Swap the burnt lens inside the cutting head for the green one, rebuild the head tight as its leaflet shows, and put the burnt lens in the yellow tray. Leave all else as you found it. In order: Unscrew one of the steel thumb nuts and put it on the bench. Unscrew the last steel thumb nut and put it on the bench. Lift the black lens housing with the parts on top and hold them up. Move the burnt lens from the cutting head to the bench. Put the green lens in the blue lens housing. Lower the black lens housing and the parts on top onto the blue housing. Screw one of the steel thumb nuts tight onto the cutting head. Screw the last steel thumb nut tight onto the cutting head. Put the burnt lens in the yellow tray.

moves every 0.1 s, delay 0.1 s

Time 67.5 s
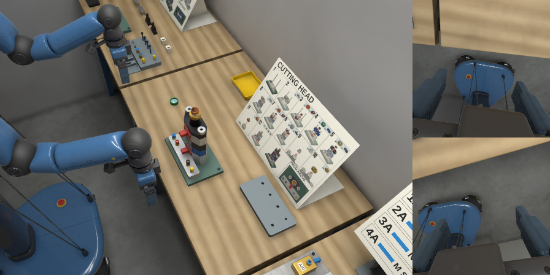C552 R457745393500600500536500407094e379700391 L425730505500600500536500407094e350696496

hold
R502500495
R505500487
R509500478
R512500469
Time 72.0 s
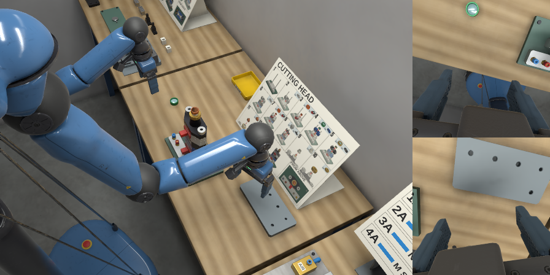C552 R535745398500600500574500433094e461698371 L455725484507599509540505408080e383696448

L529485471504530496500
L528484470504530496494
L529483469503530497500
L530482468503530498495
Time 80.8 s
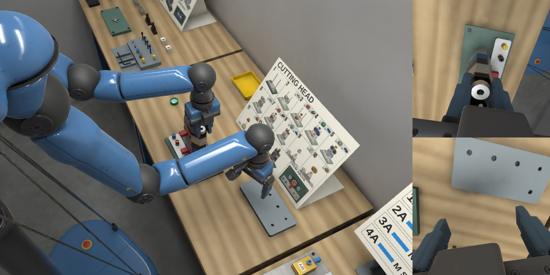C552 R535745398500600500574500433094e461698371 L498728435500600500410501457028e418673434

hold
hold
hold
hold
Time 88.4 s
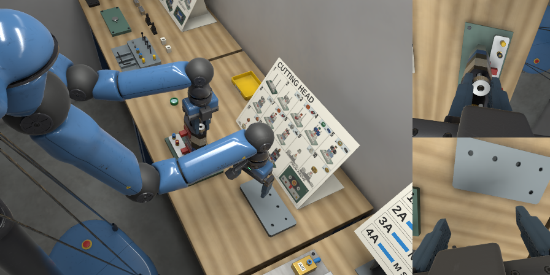C552 R535745398500600500574500433094e461698371 L496723435502600500410501457024e416675433

L469493494497501498500
L464498501497500498500
L465505511497500498500
L468512522
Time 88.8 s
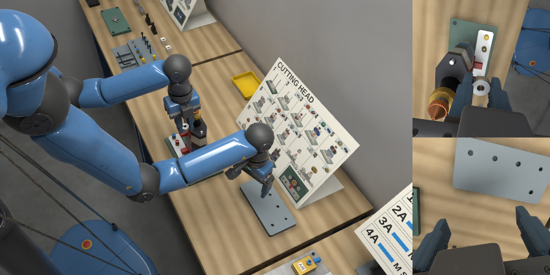C552 R535745398500600500574500433094e461698371 L481722435506600495410503457024e402687434

L473518532500500499500
L478523538501500499500
L482525541
L486526542502500500500
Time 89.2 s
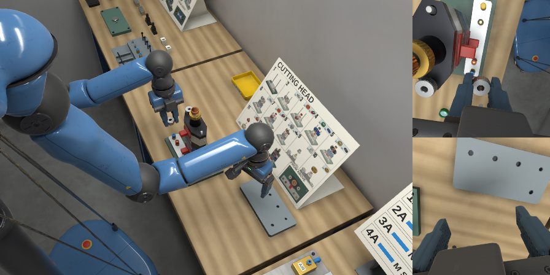C552 R535745398500600500574500433094e461698371 L471732451507600495410504457024e391694440

L488527541
L489528540502500501500
L490530540502499501500
L492531540502499501500
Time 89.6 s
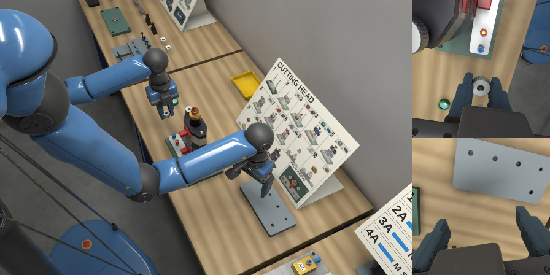C552 R535745398500600500574500433094e461698371 L466745469506600497410504457024e388695445

L493532539502500502500
L494533537502500502500
L496534533502500502500
L499533527502500502500
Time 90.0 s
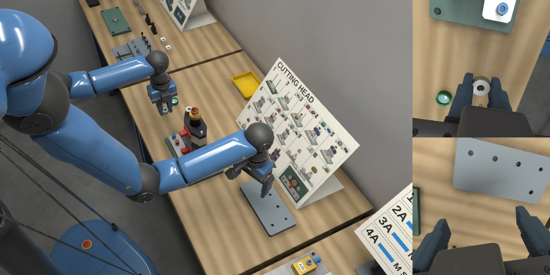C552 R535745398500600500574500433094e461698371 L463760486502600499410501457024e390692452

L500530519501499502500
L500526510
L501519503
L500510500
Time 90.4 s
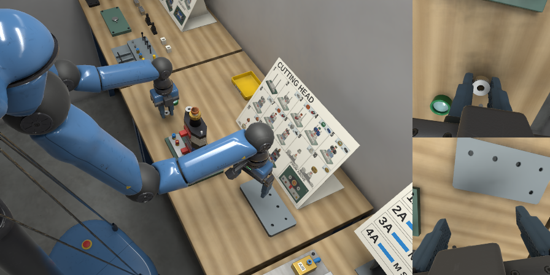C552 R535745398500600500574500433094e461698371 L463772491500600500410500456024e396687456

L500503499500500500515
L500501499500500500514
hold
hold
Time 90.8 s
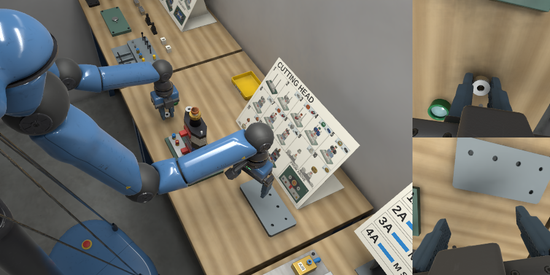C552 R535745398500600500574500433094e461698371 L463773491500600500410500456024e397687457

hold
L500500500
hold
hold
hold
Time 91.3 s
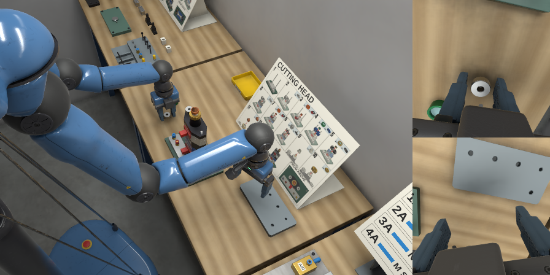C552 R535745398500600500574500433094e461698371 L463773491500600500410500456038e397687457

hold
L499499501
L499499502
hold
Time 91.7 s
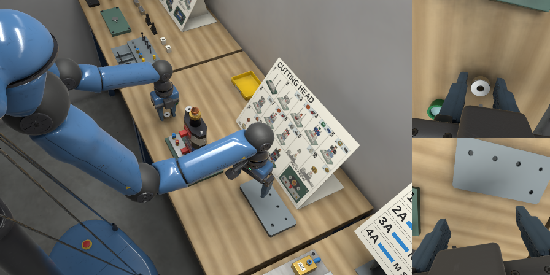C552 R535745398500600500574500433094e461698371 L463773491500600500410500456038e396687457

hold
hold
L500487499500501500500
L502474498500502500503
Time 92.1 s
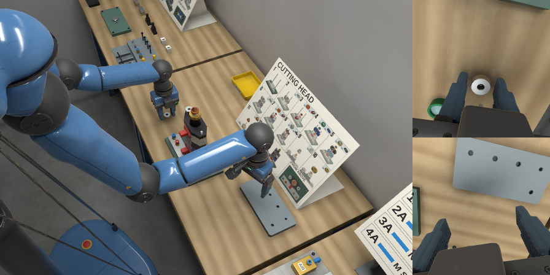C552 R535745398500600500574500433094e461698371 L463771491500600500410500457038e395688456

L507463494500506499500
L513457490501511499500
L519455485501513500500
L524456481501513499494
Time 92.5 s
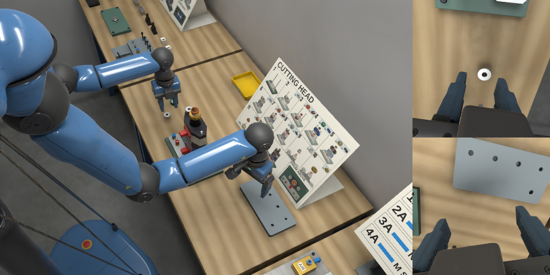C552 R535745398500600500574500433094e461698371 L468753487501600501405502470041e395689453

L526458478500513499500
L527460477500513499493
L528462475501513498500
L526465471500513498500
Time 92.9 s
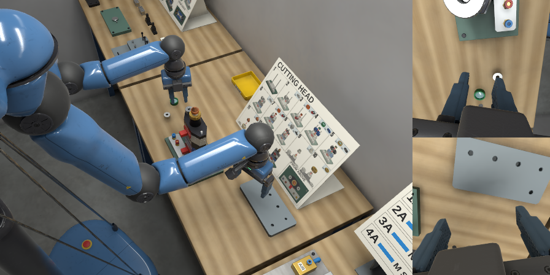C552 R535745398500600500574500433094e461698371 L480735477504600502401504490034e403684450

L521468466500515500500
L515474464500516502500
L507484467499514503500
L500493474499511503503
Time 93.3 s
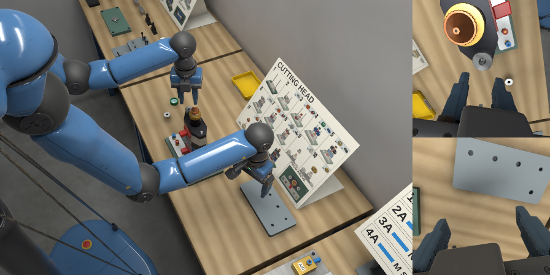C552 R535745398500600500574500433094e461698371 L487724462502600501401502512034e409680445

L499497485499507502500
hold
L499499500500500500500
L499500501500500500503
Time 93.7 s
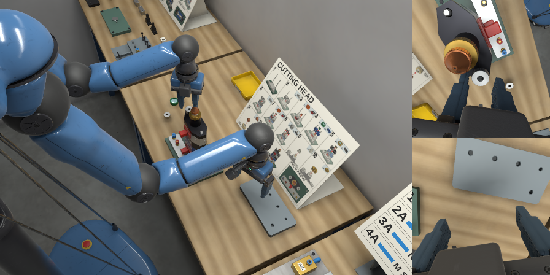C552 R535745398500600500574500433094e461698371 L487723458500600500402500518037e410680443

L500500500500500500495
hold
hold
hold
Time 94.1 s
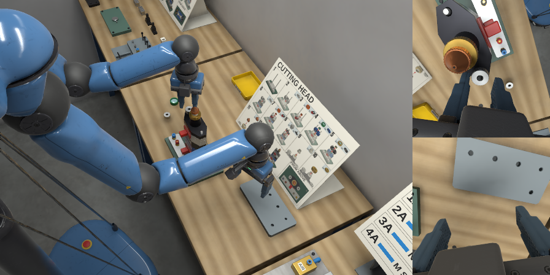C552 R535745398500600500574500433094e461698371 L487723458500600500402500518032e410680443

hold
L500504499
L501508497
L500510497
L500510499
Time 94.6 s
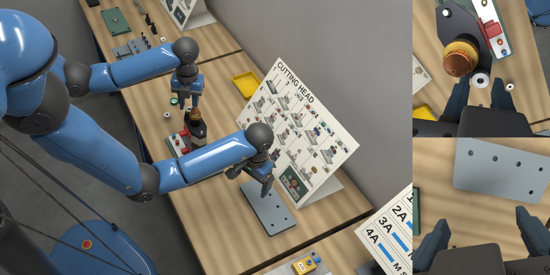C552 R535745398500600500574500433094e461698371 L487726458500600500402500518032e410680443

L500506500
hold
hold
L500500500500500500468
hold
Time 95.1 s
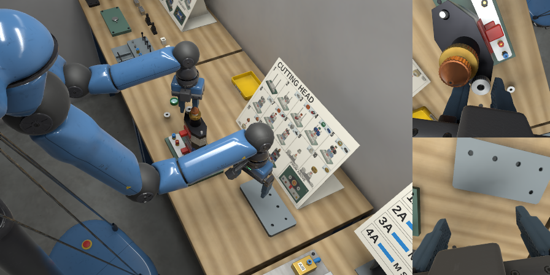C552 R535745398500600500574500433094e461698371 L487728458500600500402500518032e409680443

hold
hold
hold
hold
L500499500500487500500
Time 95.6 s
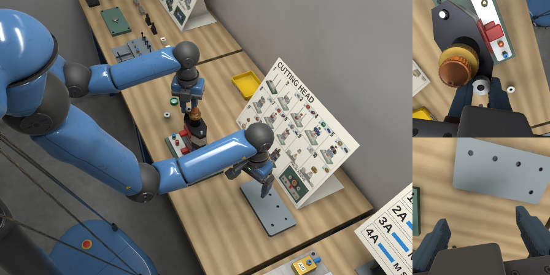C552 R535745398500600500574500433094e461698371 L487728458500600500402500518025e409680443

L500499500500465500500
L500499500500450500500
L500499500500446500500
L499499500500458500515
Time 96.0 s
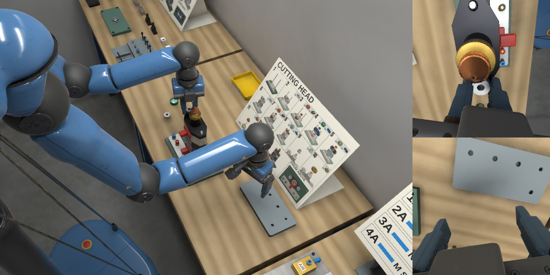C552 R535745398500600500574500433094e461698371 L487728458500600500407500463025e409680443

L499499500500481500503
L498499505500499500500
L495499514500508500500
L499499508500513500500
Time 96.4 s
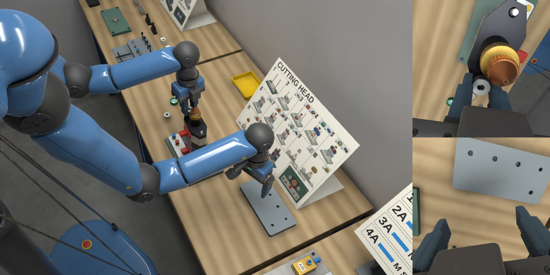C552 R535745398500600500574500433094e461698371 L487728459500600500419500442039e409680444

L510500487500514500500
L513500479500511499500
L505499484
L494500500
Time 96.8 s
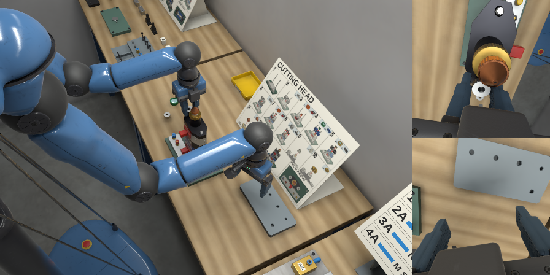C552 R535745398500600500574500433094e461698371 L488728455500600500410500457028e410679442

L484501519
L485501525
L494501516
L506500499
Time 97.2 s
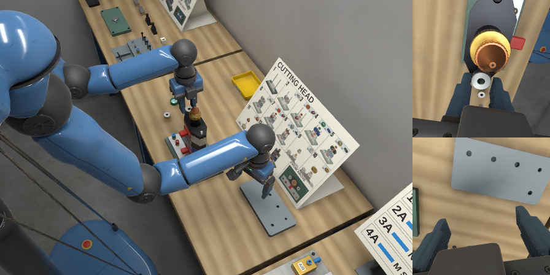C552 R535745398500600500574500433094e461698371 L485728461501600500410501457028e408682445

L516498481
L514498475
L506498483
L494499500
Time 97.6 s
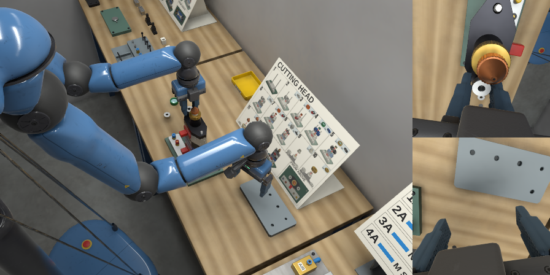C552 R535745398500600500574500433094e461698371 L488727455500600500410500457028e411679442

L484501520500500500500
L484501526
L494500517
L506500499
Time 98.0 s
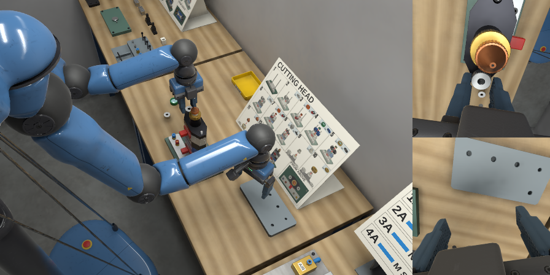C552 R535745398500600500574500433094e461698371 L485728462501600500410501457028e408682445

L516499479
L514499474
L506499483
L494500501
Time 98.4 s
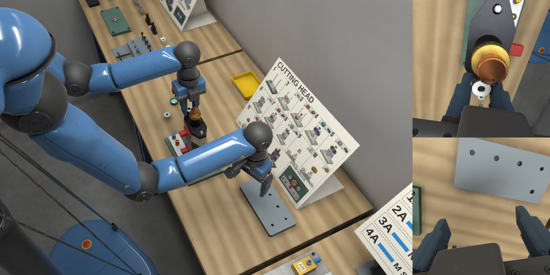C552 R535745398500600500574500433094e461698371 L489727455500600500410500457028e411679442

L483500520
L485499526
L494500517
L506500499
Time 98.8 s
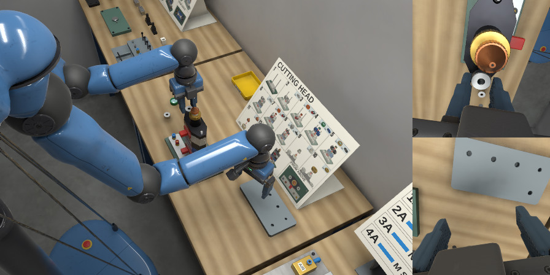C552 R535745398500600500574500433094e461698371 L485728462501600500410501457028e408681445

L516499479
L515499474
L506499484
L494499501
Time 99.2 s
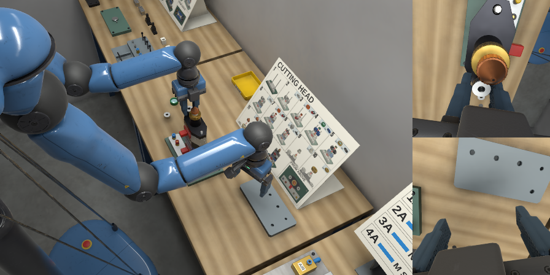C552 R535745398500600500574500433094e461698371 L489727455500600500410500457028e411679442

L484500520
L485500525
L494500516
L506500499
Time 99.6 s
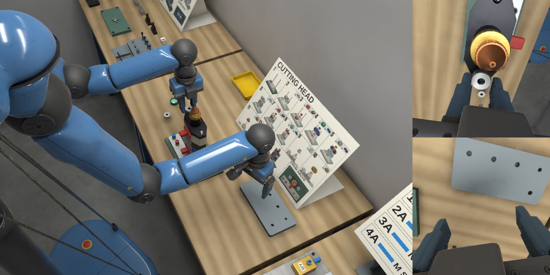C552 R535745398500600500574500433094e461698371 L485727461501600500410501457028e408681445

L516499480
L513499475
L505499484
L494500501
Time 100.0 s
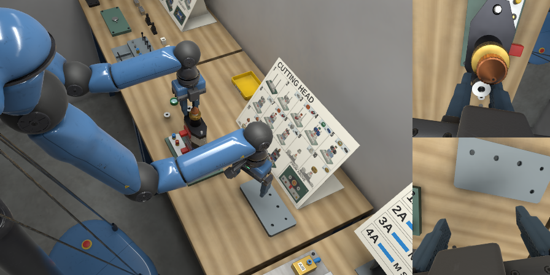C552 R535745398500600500574500433094e461698371 L489727455500600500410501457028e411679442

L484501521
L485500526
L494500516
L506499499
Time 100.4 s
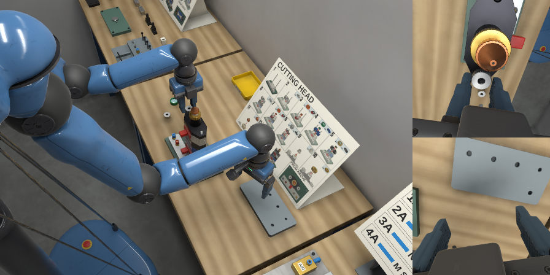C552 R535745398500600500574500433094e461698371 L485727462500600500410501457028e408681445

L517498479
L513499478
L503499493
L496500504
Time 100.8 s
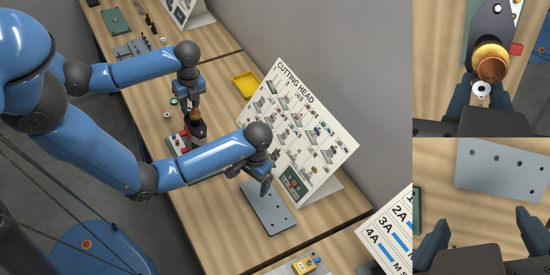C552 R535745398500600500574500433094e461698371 L488727456500600500410500457028e410679443

hold
L497500503
hold
hold
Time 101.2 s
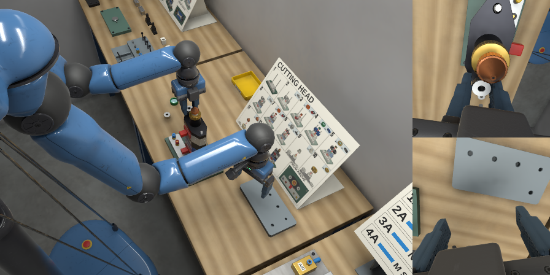C552 R535745398500600500574500433094e461698371 L487727458500600500410500457028e409680443

hold
hold
L502500499
L501500499
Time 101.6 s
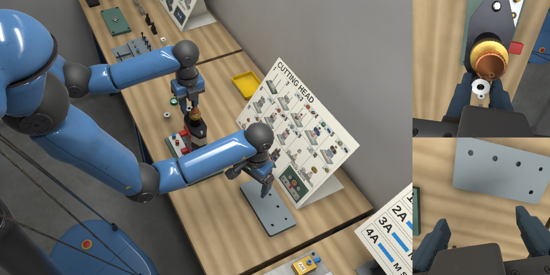C552 R535745398500600500574500433094e461698371 L487727458500600500410500457028e410680443

hold
hold
hold
L497499509
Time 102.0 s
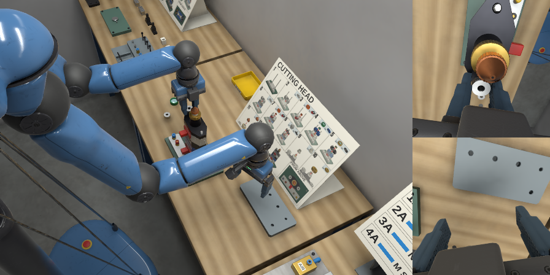C552 R535745398500600500574500433094e461698371 L487727457500600500410500457028e410680443

L496499514
L504500499
L513500482
L509499481
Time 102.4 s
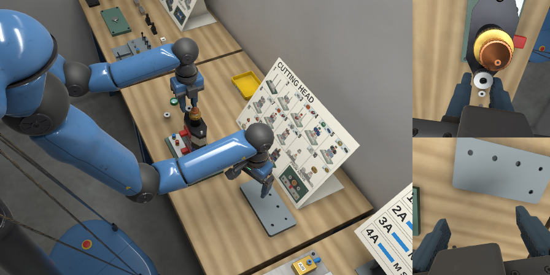C552 R535745398500600500574500433094e461698371 L487727458500600500410500457029e411679443

L500499491
L489500509
L484500523
L489500521
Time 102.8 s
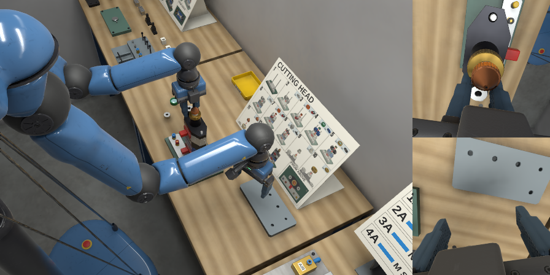C552 R536745398500600500574500433094e461698371 L487727458501600500410501457028e408682444

L500500509
L511499490
L516499475
L510499477
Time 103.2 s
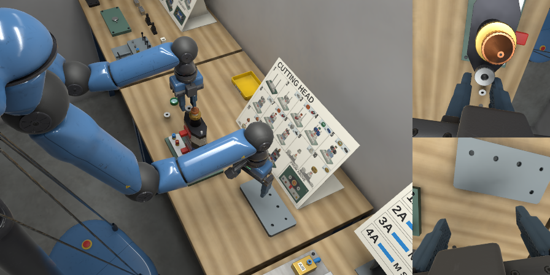C552 R534745399500600500574500433094e461698371 L487727459500600500410500457028e411679443

L500499490
L488500510
L483500525
L488500522
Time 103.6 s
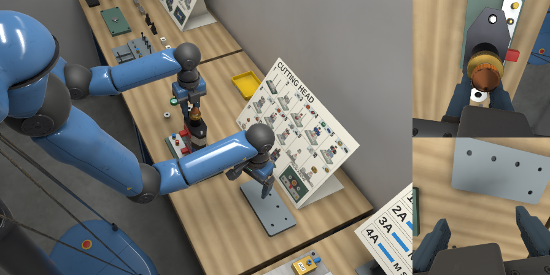C552 R536745397499600500574500433094e461698371 L487727457501600501410501457029e408682444

L499500509
L511500489
L517500474
L510500478
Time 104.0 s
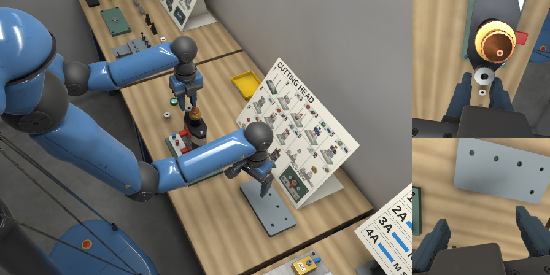C552 R534745399500600500574500433094e461698371 L487727458500600500410500457028e411679443

L499500491
L488500511
L482499526
L488499523
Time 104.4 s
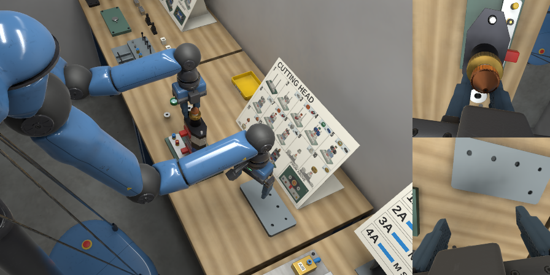C552 R536745397500600500574500433094e461698371 L487727457501600501410501457029e408682444

L499500509
L511499489
L517499475
L510499479
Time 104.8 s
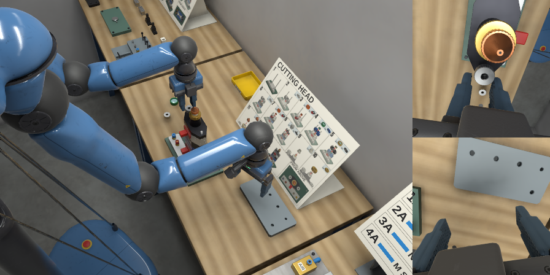C552 R534745399500600500574500433094e461698371 L487727458500600500410500457028e411679443

L498500492
L487501512
L482500526
L489500521
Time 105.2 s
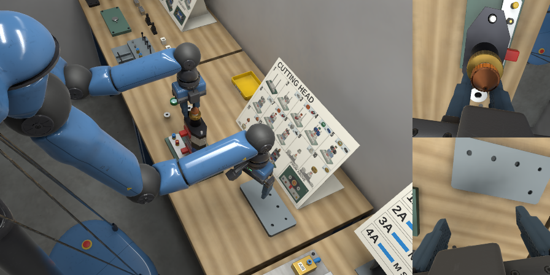C552 R536745398500600500574500433094e461698371 L486727458501600501410501457028e408682444

L501500507
L512499488
L517499474
L510499479
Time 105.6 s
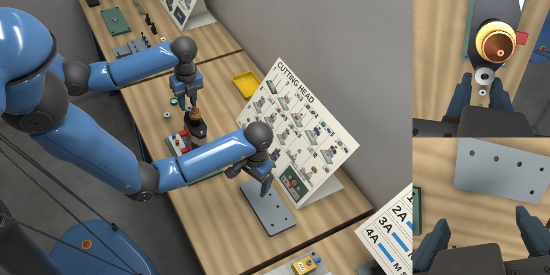C552 R534745398500600500574500433094e461698371 L487727458500600500410500457028e411679443

L498500493
L486501513
L482500526
L489500521
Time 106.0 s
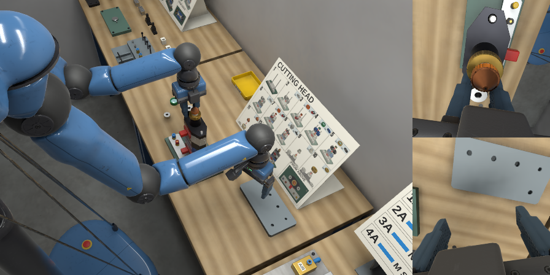C552 R535745398500600500574500433094e461698371 L486727458501600501410501457028e408682444

L501500507
L513499488
L517499475
L508499485
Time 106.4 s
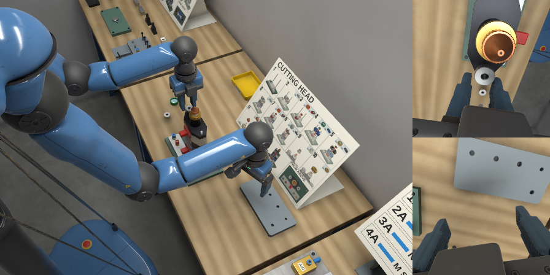C552 R534745398500600500574500433094e461698371 L487727458500600500410500457028e411679443

L497499502
L494500508
hold
hold
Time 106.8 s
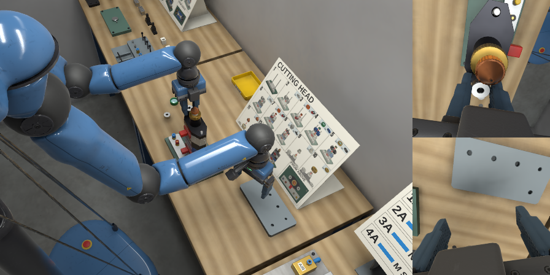C552 R535745398500600500574500433094e461698371 L487727457500600500410500457028e410680443

L499499499500500500472
hold
hold
hold
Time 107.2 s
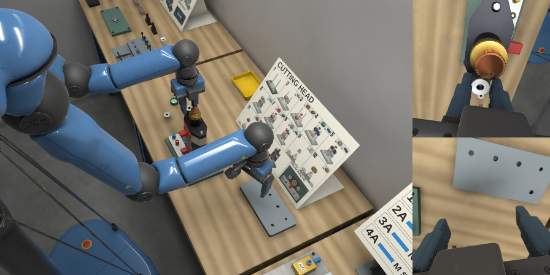C552 R535745398500600500574500433094e461698371 L487727457500600500410501457025e410680443

hold
L500498500
L500495500
hold
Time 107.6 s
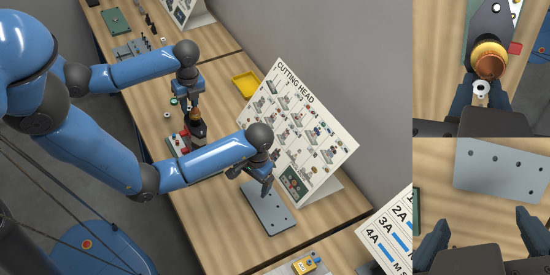C552 R535745398500600500574500433094e461698371 L487726457500600500410500457025e410680443

hold
hold
hold
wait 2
L499499500
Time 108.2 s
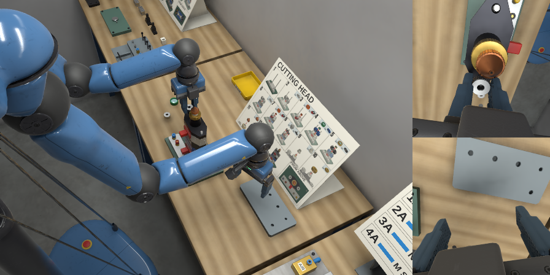C552 R535745398500600500574500433094e461698371 L487725457500600500410500457025e410680443

L499499501
hold
hold
hold
R497500503504496496500 L498493502501500500500
